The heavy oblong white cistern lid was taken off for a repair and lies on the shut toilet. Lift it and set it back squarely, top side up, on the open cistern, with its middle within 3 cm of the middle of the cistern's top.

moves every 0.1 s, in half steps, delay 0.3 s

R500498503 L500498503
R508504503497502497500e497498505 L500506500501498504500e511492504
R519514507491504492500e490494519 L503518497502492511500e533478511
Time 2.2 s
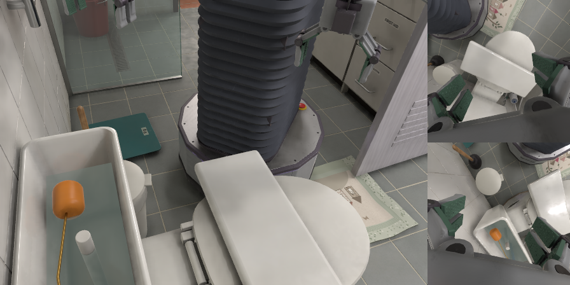C542 R447572423500600500590500456112e408542512 L562585404500600500590500457112e649566436

R532524509484508488500e486504533 L506532495500488518500e552466523
R542536511480510483500e489520542 L505542493503486524500e560468535
R546542513480510480500 L506546489504484529500e560462541
R545546512480510480500 L507548486502482530500e561442537
R545550512477510480500 L508548485502480530500e559424528
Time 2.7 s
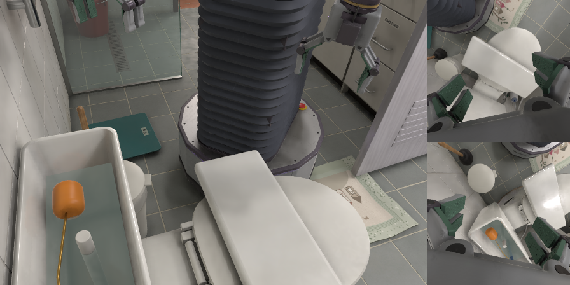C542 R451575424505600494588492454112e406542516 L562590403493600501592507462112e656562439

R545552512477510480500 L511546485502482530500e548418522
R545554512477512480495 L511546485502482530495e536432519
R545558512476512479500 L510548484504480531500e526446517
R546564513477512477490 L511550482504480531488
R545566512476512479500 L511548479502482530500
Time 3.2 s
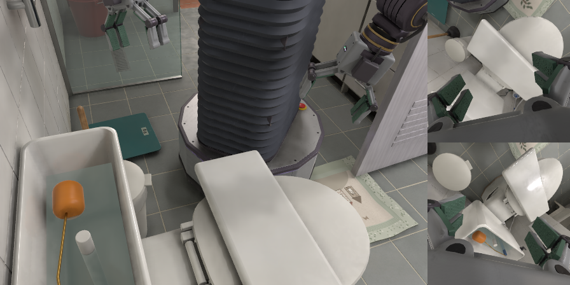C542 R465590427523593471579465449112e404550530 L564605399464593501591536480112e672545447

R542568511476512479491 L513550481502482530489
R540570513476512479500 L514548480502480533500
R539570511476512479490 L514546480504480531488
R538572510476512479500 L514546480502480530500
R536576508474512480490 L514546480502480530489
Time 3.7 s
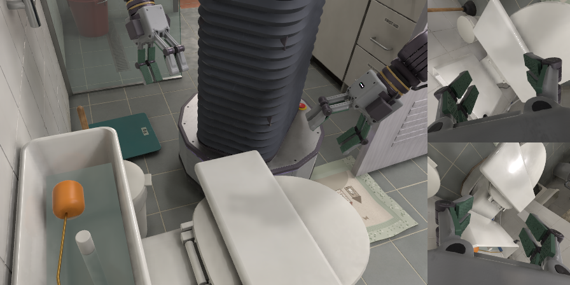C542 R477609429535578448563439451092e405559545 L567620393438579495579561497090e677535451

R533574508474512480500 L514544480502480530500e491588553
R532574509477512480492 L511544479502480530490e484584549
R528572508477512480500 L510540481504480529500e476584548
R526576509477512480495 L513538481504480529494e468590555
R524576509477512480500 L514536480504482529500
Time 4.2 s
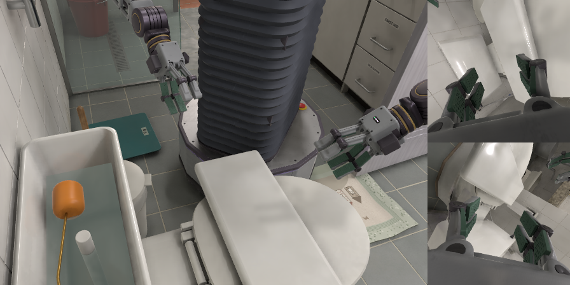C542 R487630431542556429544419462073e413571556 L571633387420558485557581512069e677552462

R522578507477512480500 L513538481504482529500
R519580507476512479500e568550505 L511536479502480530500
R515578505476514479500e551538479 L511534479502478530500
R511572504479514482500e537532460 L511530479502480527500
R511570504480512483500e536530450 L511530482502482527500
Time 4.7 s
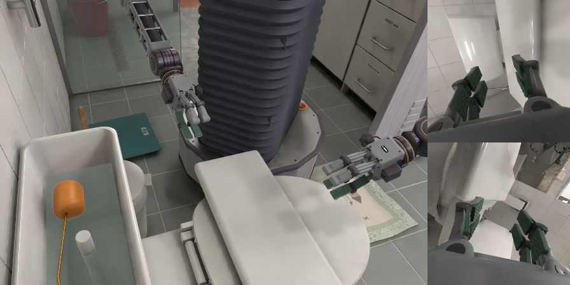C542 R495651433543531415523405477064e431588565 L575645381411535471528593524058e667576476

R505564503480512483500e543530449 L511526485504484526500
R503556503481510485500 L509520486503484521500e435544514
R503548503488506489500 L508518488502488517500e443536507
R503538503496504495500 L506518492502492511500
R500522500 L506508492500496506500
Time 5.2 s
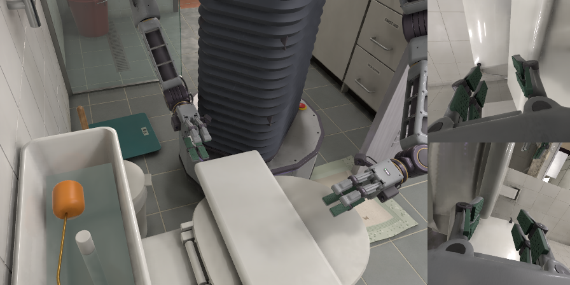C542 R497670433535505407504400497064e443598554 L578653376411512457498596530058e650592484

R500504500500500500500 L502502499
hold
R498498501
hold
hold
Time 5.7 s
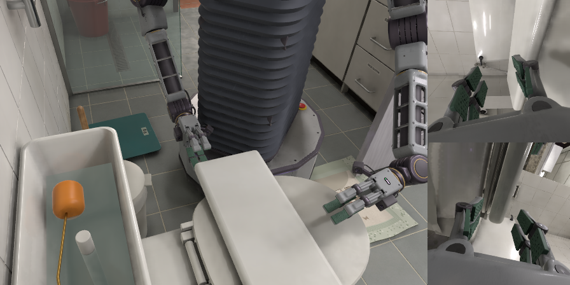C542 R498678434533499406500400501064e451601547 L579657373412505452489595530058e641598484

hold
R498496501 L500494503
L500492503
hold
R501496502
hold
R507498496
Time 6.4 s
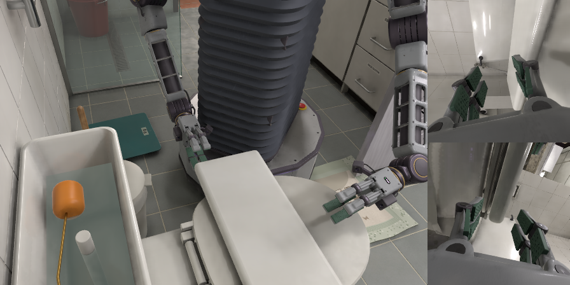C542 R497678434534500406500400500064e451601548 L579657374412506452490595530058e641598484

R530498482
R547498469502500499500
R546498462
R537498463500500500483
R523498472
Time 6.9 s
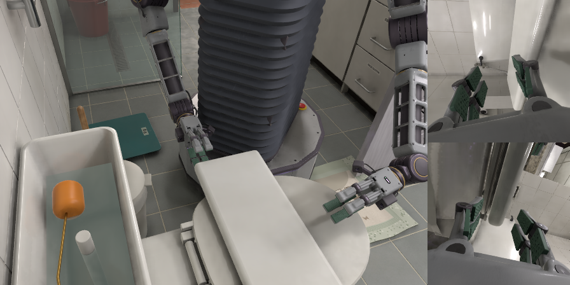C542 R501678432534499406500400501064e453602546 L579657374412506452490595530058e641597484

R514498483
hold
hold
hold
R498496501500500500460
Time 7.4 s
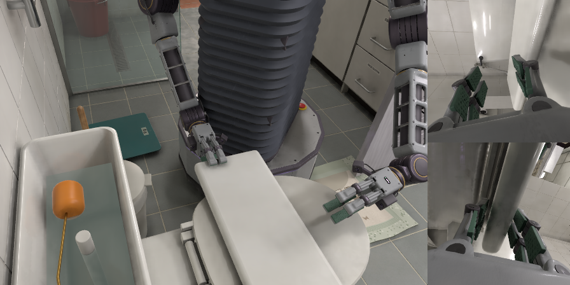C542 R509678423534499406500400500047e460604539 L579657374412506452490595530058e641597484

R498496501500500500460
R500498500500500500460
R501498502500500500464
hold
hold
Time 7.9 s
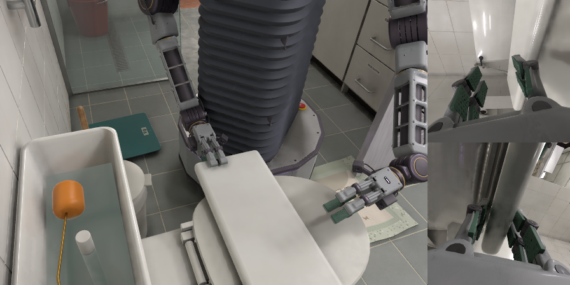C542 R509678423534500406500400500036e460604539 L579657374412506452490595530058e641597484

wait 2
Re495498494
Re487494485
Re484492479
Re486492478
Re485490476
Re485490473
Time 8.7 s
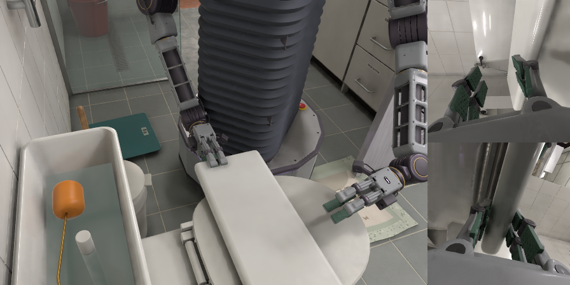C542 R509678423533500406500400500036e458603537 L579657374412505452490595530058e641598484

Re486490475
Re488490474
Re486488472
Re488488471
Re491488471
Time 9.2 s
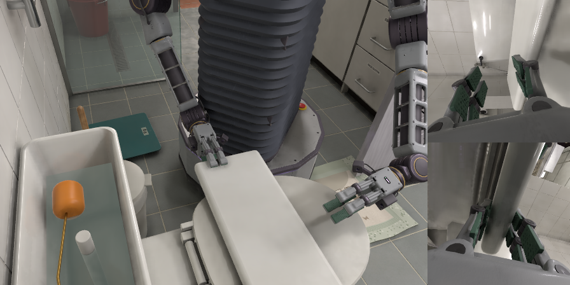C542 R509678423533500406500400500036e454601532 L579657374412506452490595530058e641597484

Re491488471
Re492488470
Re494486468
Re495486467
Re496486469
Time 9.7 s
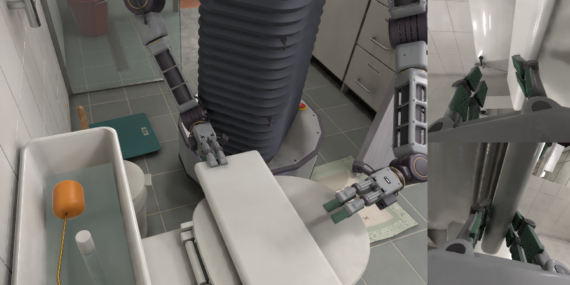C542 R510678423533500405500400500036e451598525 L579657374412505452490595530058e641598484

Re496486469
Re499486469
Re501486467
Re502484466
R500492500503498500500 L498498501
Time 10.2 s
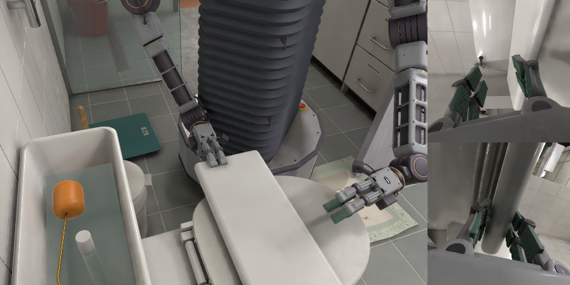C542 R510678423533500405500400500036e450594517 L579657374412505452490595530058e641598484

R500480500504498502500e474480485 L497500500
R502460499508498503500e451468490 L494502500
R502438496511500504500e436458497 L493506498500498500500
R501426492512498505500 L490508498
R501416492512498505500 L490512498
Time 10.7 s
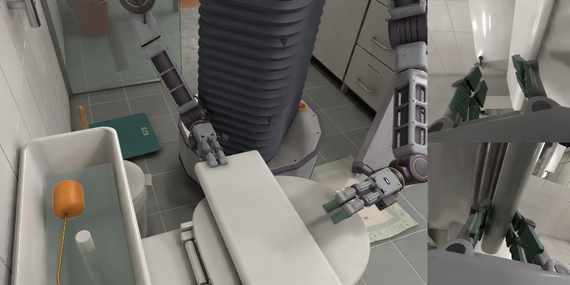C542 R510677423533502406500400498036e448591510 L579657374412506452490595530058e641598484

R502412487512498505500 L489512496
R502416485512498505500 L489512496
R504418483512498505500e461456492 L489512496
R507426483510498505500e471458485 L490510495
R507438486505498503500 L495508497
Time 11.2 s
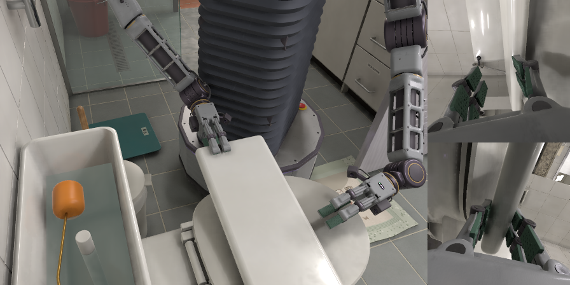C542 R510662421532517407505402483036e430578512 L577660372413505452489595530058e637599482

R505452488504498502500 L494504500
R502466493498498501500 L496500501
R502480499
R501486502494498500500
hold
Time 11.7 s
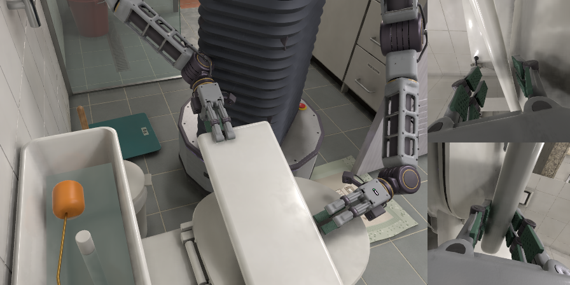C542 R512645417531533411510406468036e422568509 L574664371413505452489595530058e634600479

hold
hold
L475500487501500502500
L454504474503500503500
L444504469
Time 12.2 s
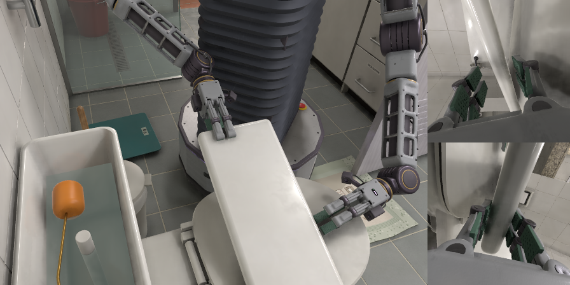C542 R512643416531534411510406468036e422567508 L574665371413506452489595530058e634600479

L449500473500500500488
L462496480
L477496489
L489498496
L496496498
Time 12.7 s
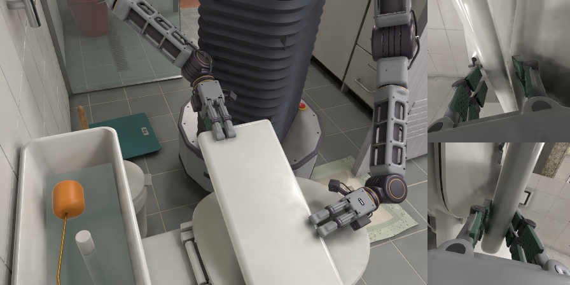C542 R512643416531534411510406468036e422567508 L564666365413505452488594531058e625602472

hold
L500494503500500500460
L500496503500500500460
L501496502500500500460
L500496503500500500464
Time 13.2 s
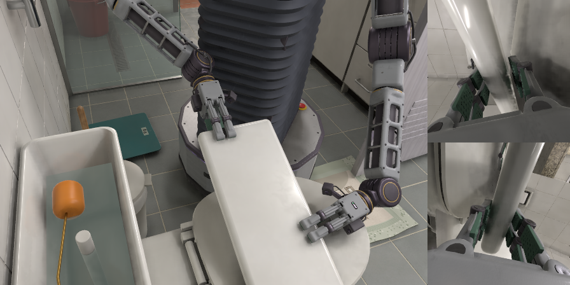C542 R512643416531534411510406468036e422567508 L560666363413505452488594531046e623602470

hold
hold
R498482504 L498484501
R494472505493498501500 L496468501498500501500e518498508
R491460508487496501500 L494444500491498502500
R488450511484496503500 L490418495483500502500
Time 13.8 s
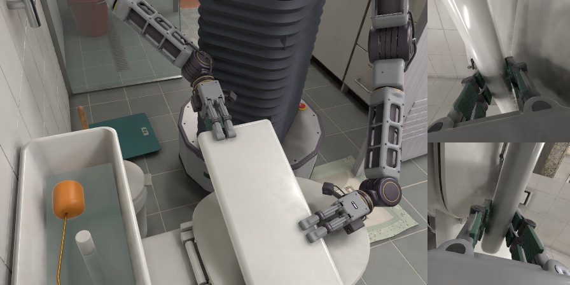C542 R512643416531533411510406468036e422567509 L560666363413505452488594531036e623602470

R482438507479498503500 L485394489476500503500
R476438505477498501500 L478380487476500500500
R469440504476498500500 L471376488475502498500e522492507
R464446502475500498500 L464376486472502498500e514492495
R457454500475500498500 L456384486472504498500e504496489
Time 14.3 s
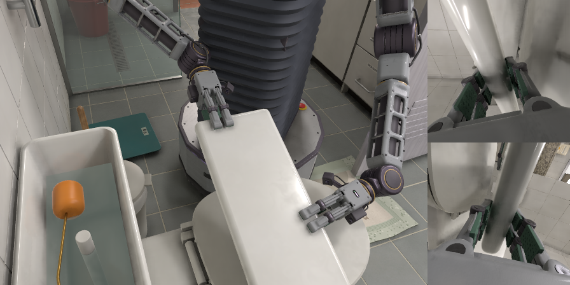C542 R509634417532527409509404474036e417564512 L558655363413504450489595528036e630602477

R449458497475500498500 L448388487473504497500e495500483
R442462492476502500500 L441396488475502498500e487502476
R435464490479502500500 L436406487477502498500e484502469
R426464485483502502500e485476510 L426414485482502500500e474502461
R419462483486504505500e482470510 L419422483486502502500e465504457
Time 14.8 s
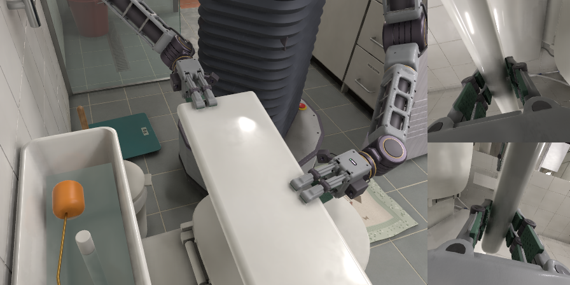C542 R498621416534508406502400493036e411560520 L547628360413501450496599509036e636599478

R412462481490504506500e482466516 L413432483490502504500e455504452
R406464481e482466519 L409442484493502504500e447504451
R401470481e485468516 L403454484e434504452
R402478479e488476511 L402464482e425506454
R399486479e493482504 L402474482e415506457
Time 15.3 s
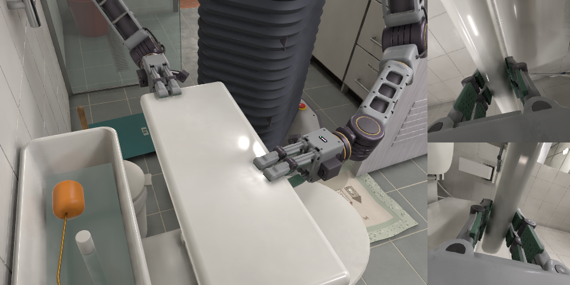C542 R477612412535496406497400503036e405551526 L526611355413499451500600498036e632598467

R401494478e496488495 L403478481e407504464
R407500478e502496487 L409484481e403500471
R416504477e505502482 L419488480e402498476
R426506479e507506478 L432492485e409496484
R439504482e508508479 L444490488e420492488
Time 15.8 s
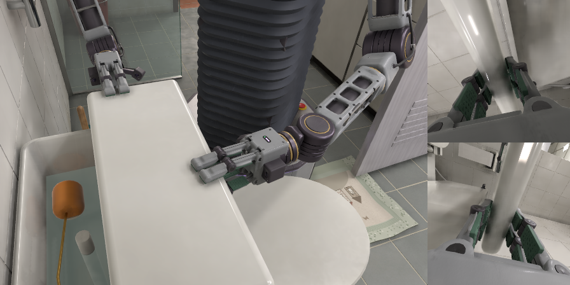C542 R450609407535496407497400504036e401543529 L499608349413499451500600498036e614599455

R454500487e508510482 L458488492e434490488
R471498491e508512485 L471484494e450492491
R485496495 L486480499e466496495
L497476503e480498499
R500490500 Le484498500
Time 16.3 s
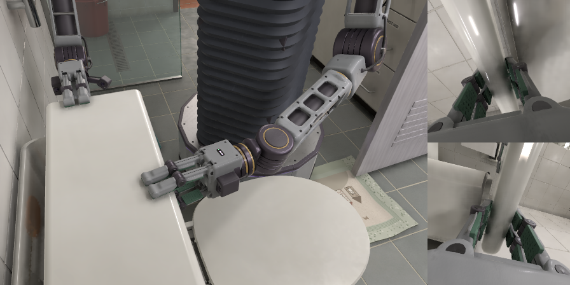C542 R432613401536496407497400504036e402542525 L481611344413499451500600498036e594597450

hold
R497494500 L500478503
R493502495495506510500 L497492500495502507500
R491510492496504511500 L495504497495500510500
R492514494 L497506500
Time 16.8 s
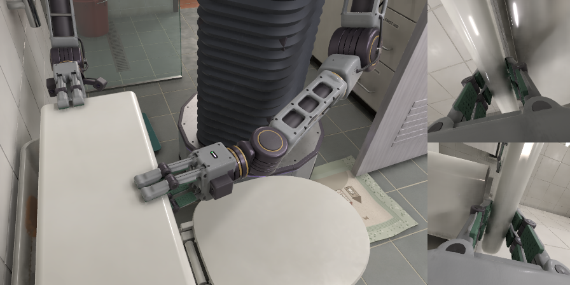C542 R430613401535496407497400504036e403542525 L479612343413499451500600498036e592596450

R499510498 L498498504
R501506502498506504500 L501492504497502503500
R501506502500506503500 L501492504500502500500
R501510502501506502500 L501496504502502499500
R501514502504504499500 L501500504503502497500
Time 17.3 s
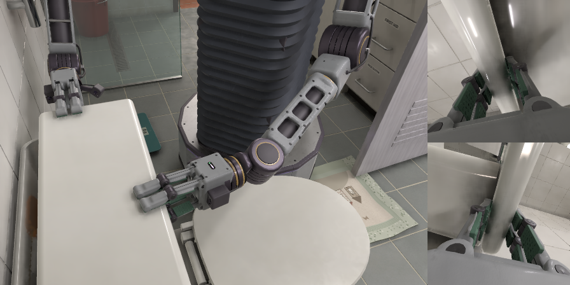C542 R428617399536497407499400503036e404544522 L478617342413498450498600499036e586596452

hold
hold
R500492500500500500500 L500492500500500500500
hold
hold
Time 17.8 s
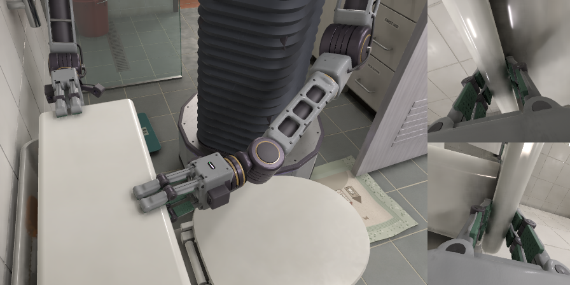C542 R428617399535497406499400502036e404544522 L478617342413499451499600500036e586596450

R504494502 L504492502
hold
R503488503 L503488503500500500500
hold
hold
